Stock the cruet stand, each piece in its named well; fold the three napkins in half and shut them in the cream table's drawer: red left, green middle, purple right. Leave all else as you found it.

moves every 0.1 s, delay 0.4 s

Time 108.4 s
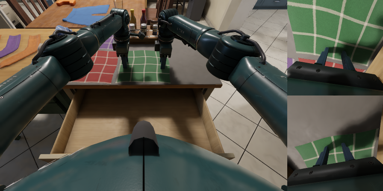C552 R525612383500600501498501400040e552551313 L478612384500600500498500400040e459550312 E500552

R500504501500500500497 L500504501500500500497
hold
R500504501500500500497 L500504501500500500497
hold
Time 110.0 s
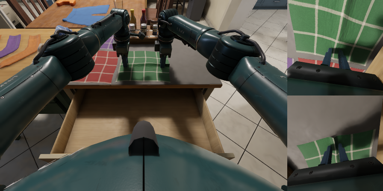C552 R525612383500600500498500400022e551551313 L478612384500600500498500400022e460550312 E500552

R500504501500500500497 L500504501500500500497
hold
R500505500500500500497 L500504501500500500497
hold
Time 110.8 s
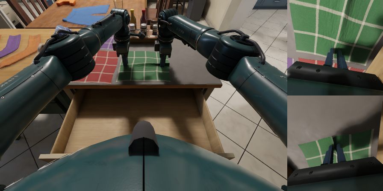C552 R525612383500600501498501400013e551551313 L478612384500600500498500400013e460550312 E500552

R500505501500500500497 L500504500500500500497
hold
R500504501
L500505501
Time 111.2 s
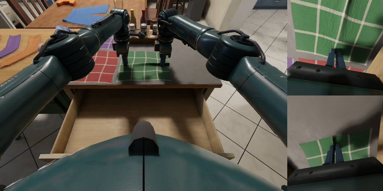C552 R525612383500600501498501400004e551551313 L478612384500600500498500400007e460550312 E500552

hold
R500504501500500500508
hold
L499504501
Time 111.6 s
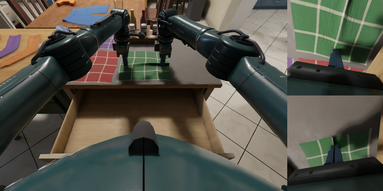C552 R524612383500600500498500400002e551551313 L478612384500600500498500400000e458550312 E500552

R500505501
hold
R500504501
hold
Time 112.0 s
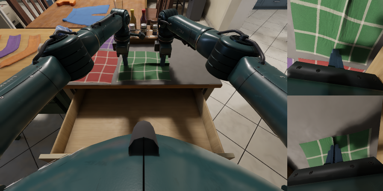C552 R525612383500600501498501400002e551551313 L478612384500600500498500400000e459550312 E500552

L500505501
hold
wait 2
L500499501
L500497501
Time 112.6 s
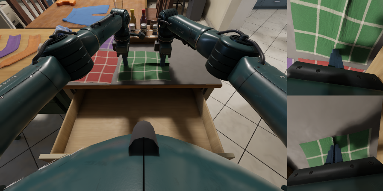C552 R525612383500600500498500400002e551551313 L478612384500600500498500400000e459550312 E500552

L500497500
hold
hold
hold
R500501500500500500500
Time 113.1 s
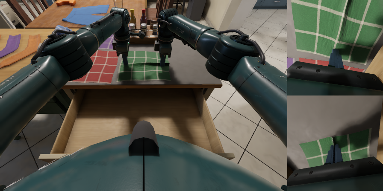C552 R525612383501600500498500400002e551551313 L478612384500600500498500400000e458550312 E500552

hold
hold
hold
hold
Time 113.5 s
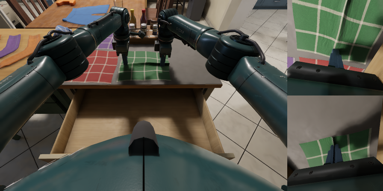C552 R525612383501600500498500400002e551551313 L478611384500600500498500400000e456550312 E500552

L500500500500500500540
L500500500500500500540
L499501500500500500540
L499501500500500500540
L500500500500500500539
L500500500
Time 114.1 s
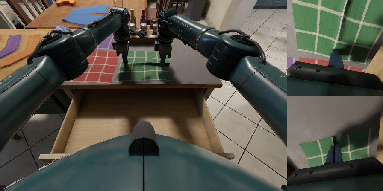C552 R525612383501600500497500400002e552551313 L478611384500600500498500400004e456550312 E500552

hold
hold
hold
hold
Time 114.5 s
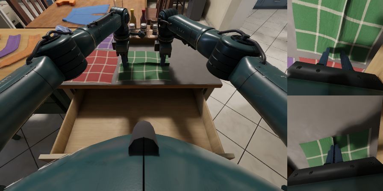C552 R525612383501600500497500400002e552551313 L478611384500600500498500400040e455551312 E500552

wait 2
L500502501
L500505501
L501507500
L500507500
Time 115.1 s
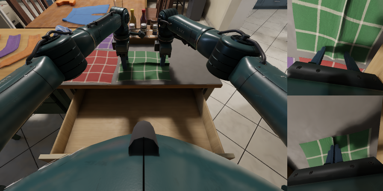C552 R525612383501600500498500400002e551551313 L478611384500600500498500400061e455551312 E500552

R500501501 L500507500
hold
L500506500
hold
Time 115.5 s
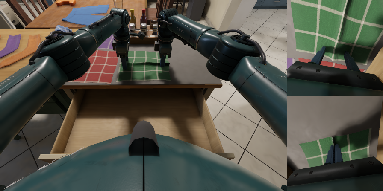C552 R524612383501600500498500400002e551551313 L478612384500600500498500400060e457551312 E500552

hold
L500505500
hold
hold
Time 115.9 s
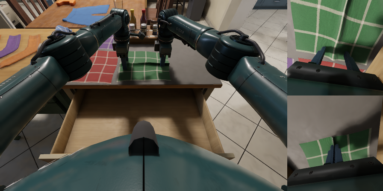C552 R524612383501600500498500400002e551551313 L478612384500600500498500400060e458550312 E500552

L500505500500500500497
hold
L500506501500500500497
hold
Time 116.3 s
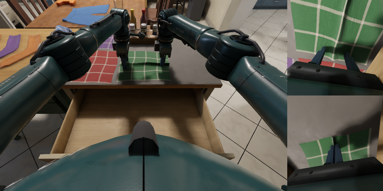C552 R525612383501600500498500400002e551551313 L478612384500600500498500400060e458551312 E500552

L500505501500500500497
hold
L500505500500499500497
hold
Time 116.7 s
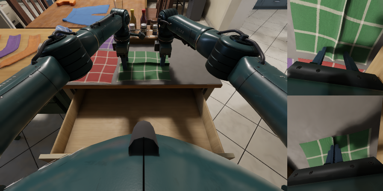C552 R525612383501600500498500400002e551551313 L478612384500600500498500400056e459550312 E500552

L500505500500500500497
hold
L500505500500500500497
hold
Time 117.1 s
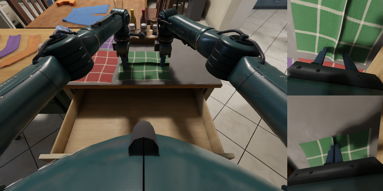C552 R525612383501600500498500400002e551551313 L478612384500600500499500400052e459550312 E500552

L500505501500500500497
hold
L500506500500500500497
L499505500
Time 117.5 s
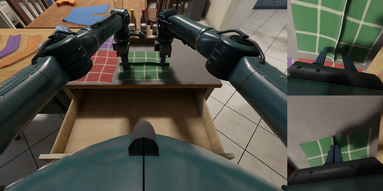C552 R525612383501600500498500400002e551551313 L478612384500600500498500400048e459550312 E500552

L499505501500500500497
hold
L500505500500500500497
hold
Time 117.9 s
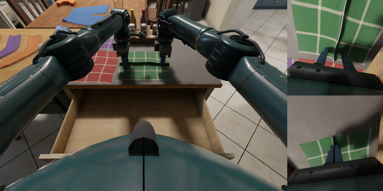C552 R525612383501600500498500400002e551551313 L478612384500600500498500400044e459550312 E500552

L499505500500500500497
hold
L499505501500499500497
hold
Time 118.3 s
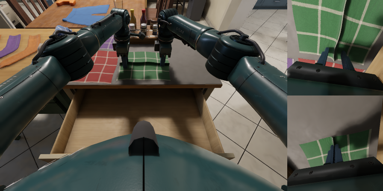C552 R525612383501600500498500400002e551551313 L478612384500600500498500400040e459550312 E500552

L500506500500500500497
hold
L499505500500500500497
hold
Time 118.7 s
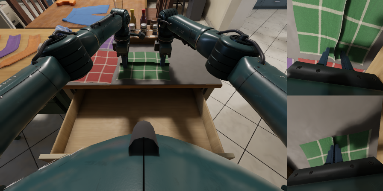C552 R525612383501600500498500400002e551551313 L478612384500600500499500400035e459550312 E500552

L499505501500500500497
hold
L499506501500500500497
L499505500
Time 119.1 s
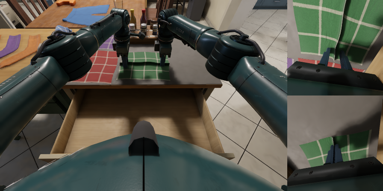C552 R524612383500600500498500400002e551551313 L478612384500600500498500400031e458550312 E500552

L499505500500500500497
hold
L499505500500500500497
hold
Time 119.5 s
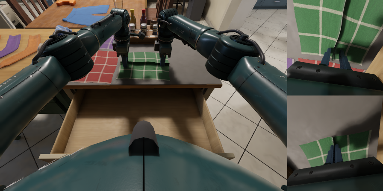C552 R525612383501600500498500400002e551551313 L478612384500600500498500400027e459550312 E500552

L499506501500500500497
hold
L499505501500500500497
hold
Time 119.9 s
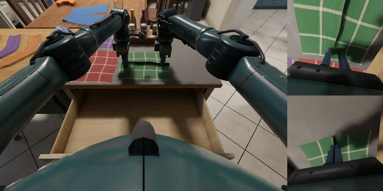C552 R525612383501600500498500400002e551551313 L478612384500600500498500400023e457551312 E500552

L500505501500499500497
hold
hold
L499505501500500500497
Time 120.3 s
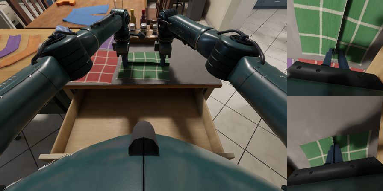C552 R525612383501600500498500400002e551551313 L478612384500600500498500400020e459550312 E500552

hold
L499505501501500500497
hold
L499505501500500500497
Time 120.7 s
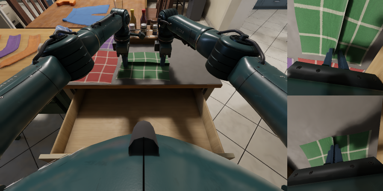C552 R525612383501600500498500400002e551551313 L478612384500600500499500400017e460550312 E500552

hold
L499505501500500500497
hold
L499505500500500500497
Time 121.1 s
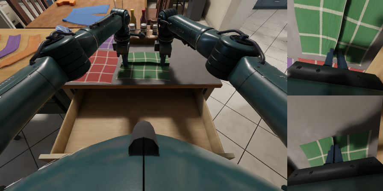C552 R525612383501600500498500400002e551551313 L478612384500600500499500400012e457551312 E500552

hold
hold
hold
R500496500500500500504 L499501499500500500497
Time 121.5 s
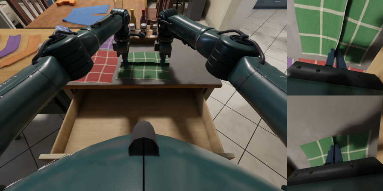C552 R524612383501600500498500400002e551551313 L478612384500600500499500400005e459550312 E500552

R500492499 L499495499
R500486499 L499488499
R501483498 L500483498
R500481498 L500481497
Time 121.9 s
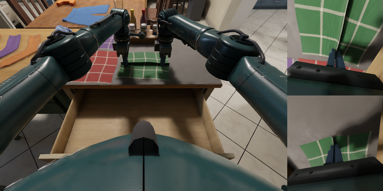C552 R524612383500600500498500400002e551551313 L478612384500600500499500400003e458550312 E500552

R500480499 L500480498499501500504
R500479498 L500479498
R501479497 L500480497
R500480496 L499480496
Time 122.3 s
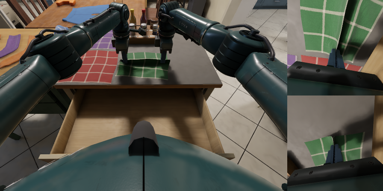C552 R524605382501600500498500400002e555549314 L478607383500600501499501400002e452550313 E500552

R500481494 L499480494
R500480493500499500500 L500481492
R500481492 L500482492
R500482491 L499481491
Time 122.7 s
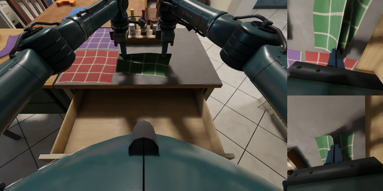C552 R525596382500600500498501400002e557544314 L478598382500600500498500400003e449547313 E500552

R500482490 L500482489
R500484490 L500484489
R500487491 L500486491
R500489493 L500489493
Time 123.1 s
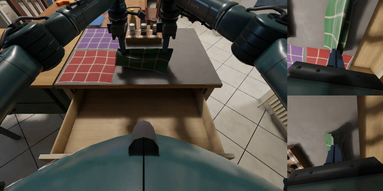C552 R524588378500600501499501400002e562541314 L478589379500600500498500400003e443545313 E500552

R501492495 L500493495e495494500
R501496498 L499497498
hold
R500501500 L500500500
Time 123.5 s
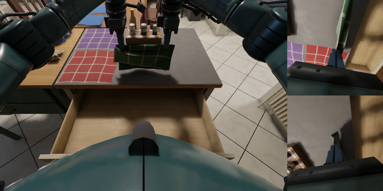C552 R524581374500600501498501400002e567538313 L478582375500600500498500400003e438543313 E500552

hold
hold
hold
hold
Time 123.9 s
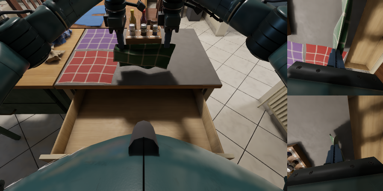C552 R525580373500600500498500400002e568537313 L478582374500600500498500400003e437543313 E500552

hold
hold
hold
hold
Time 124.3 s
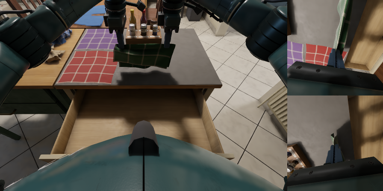C552 R525580373500600500498500400002e568538313 L478582374500600500498500400003e437542313 E500552

hold
hold
hold
hold
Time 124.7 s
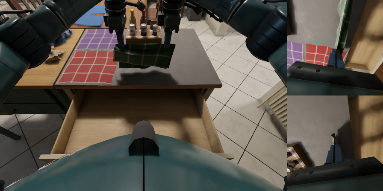C552 R525580373500600500498500400002e568538313 L478582374500600500498500400003e437542313 E500552

hold
hold
hold
hold
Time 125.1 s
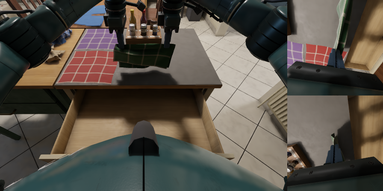C552 R525580373500600500498500400002e568538313 L478582374500600500498500400003e437542313 E500552

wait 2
R500500494e505505499 L500500494
R500500487 L500500486500499501500
R501499481 L501499480
R501498477500499500500 L501497476500499500500e479502496
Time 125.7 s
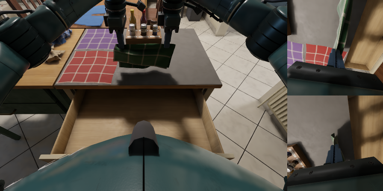C552 R525580373500600500498500400002e568538313 L478582374500600500498500400003e437542313 E500552

R502500474 L501500473e475496495
R502500473499499500500 L502501471499498500500e476492495
R501500472499498500500 L502500469499498500500e479493495
R501499471 L502498469e481490494
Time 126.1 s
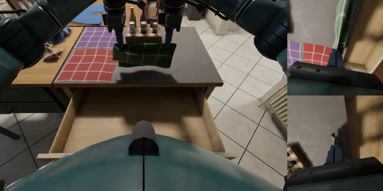C552 R525577368500600501498501400002e573537312 L478579369499600500499500400003e432543313 E500552

R502500472500499500500e519494493 L502500469499498500500e484494495
R502501472499498500500e518494493 L502500470499497500500e486499494
R502501472499496500500e516498493 L503500470499497500500e487498495
R502503472499495500500 L503502469499496500500e488493495
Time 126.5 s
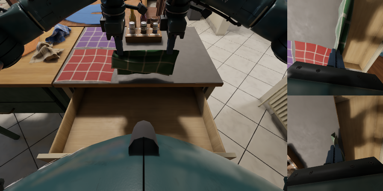C552 R525577357500600501501501400002e582539310 L479579356499600501501501400003e422541310 E500552

R503503473500493500500 L504502470500495500500e489493495
R504506473500491500500 L504503470500494500500e493498497
R505508477499489500500 L505505470499493500500e495502498
R504509482499488500500 L506506470499492500500
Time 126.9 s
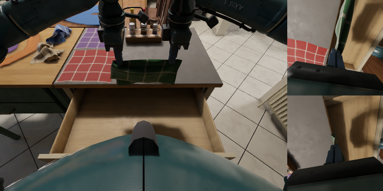C552 R526578344500600501504501400002e590538307 L480579343500600500504500400003e416540308 E500552

R503512488499487500500 L506507471499491500500
R503512493500486500500 L507507472500490500500
R502512497500487500500 L508509473500488500500
R501513500500487500500 L509512474500487500500
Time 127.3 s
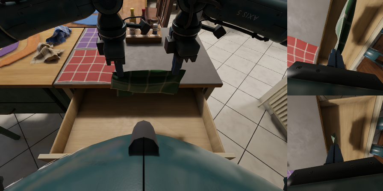C552 R528581333500600501517501402002e596540304 L482581329500600500513500401003e412538307 E500552

R500513502500487500500 L510513477499486500500
R500512503500487500500 L510513480499486500500
R500512504500487500500 L511514482500486499500
R499511505500487500500 L511514483500486499500
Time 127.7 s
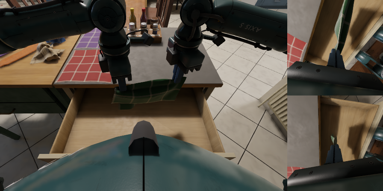C552 R529586329500600501536501407002e599542303 L485584317499600500529501404003e412540307 E500552

R498510505500487500500 L511513485500486500500
R498510505500487500500 L511512487500486500500
R498511505500487500500 L512511488500486500500e513503504
R498510505500487500500 L513511489500486500500e514502504
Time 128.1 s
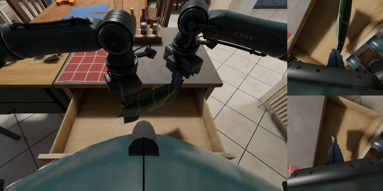C552 R529591330500600500554500416002e599545303 L490590308500600500548500412003e415543308 E500552

R497509505501487500500 L513510489500486500500
R496509505501487500500 L513510490500486500500
R496509505500487500500 L514510491500485500500
R496508505500487500500 L514509492500486499500
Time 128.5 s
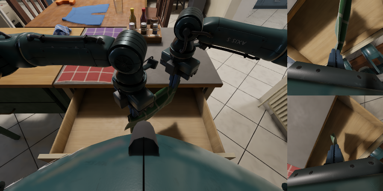C552 R528596333500600500570500429002e597547304 L495596301500600500566500425003e421546310 E500552

R495508504500487500500 L514509493500486499500
R494507504500487500500 L514508494500486500500
R494507504500487500500 L514508494500486500500
R493507504500487500500 L514508494500486500500
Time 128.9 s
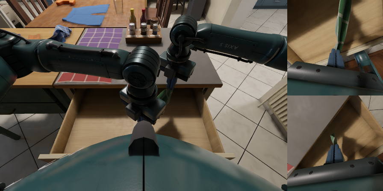C552 R527601335500600501583500444002e595549304 L501601297499600500581501441002e428549311 E500552

R493507503500487500500 L514508495500486500500
R493507502500487501500 L514508496500486500500
R492508501500487501500 L514508497500486500500
R492507501500487500500 L513508498500486500500
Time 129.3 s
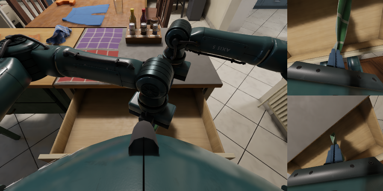C552 R524604336500600500592500462002e593550306 L507604294500600500592500460002e434552312 E500552

R493507501500488500500 L511507498500487499500
R493506501501490500500 L510506498501489499500
R495504500501492500500 L508505498501492500500
R496503500500494500500 L506504498500494500500
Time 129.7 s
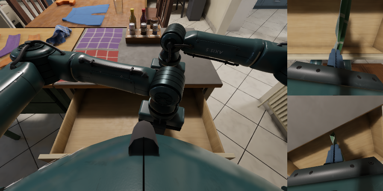C552 R521607337499600500598501481002e590552307 L513608292499600500598501480002e441555312 E500552

L503502499
hold
hold
hold
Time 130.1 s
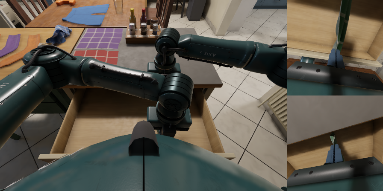C552 R518610338499600501600501497002e587553308 L518611291500600501600500497002e446557312 E500552

L500500500
hold
hold
hold
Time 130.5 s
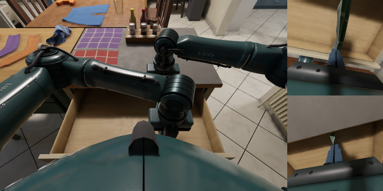C552 R517610338499600500600501499002e587553308 L518611291500600500600500500002e446558312 E500552

R498503501 L498502500500499500500
R496505501501499499500 L496505500
R495508501501499498500 L494508501501500499500e492500501
R494510502502500498500 L492509501501500498500
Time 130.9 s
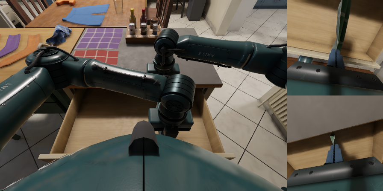C552 R517610338499600500600501499002e587553308 L518611291500600500600500500002e446558312 E500552

R493511503502500498500 L491510501501500498500
R491510502502500498500 L491510500501500498500
R491511502502500498500 L491511501502500498500
R491511502502499497500 L491511501502500497500
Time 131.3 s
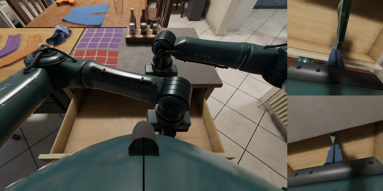C552 R516612338501600501600499500002e585553308 L517613291501600501600499500002e445558312 E500552

R490510502502500497500 L490510500501500496500
R490509502502500496500 L489509500501500496500
R490509501501500496500 L490509500501500496500
R490509500501500496500 L490510500501500496500
